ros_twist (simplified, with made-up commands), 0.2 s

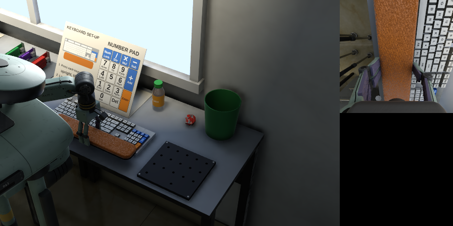R 527 165 857, 1 0 -100, 98 17 1, 75. Base. Camera -333 -977 2169, 57 50 -65, 66 -75 1

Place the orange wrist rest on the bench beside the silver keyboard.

twist: {linear: {x: -0.087, y: 0.107, z: -0.076}, angular: {x: 0.00, y: 0.00, z: 0.00}}
gripper: {position: 0.065}
cmd_vel: {linear: {x: 0.000, y: 0.000}, angular: {z: 0.00}}
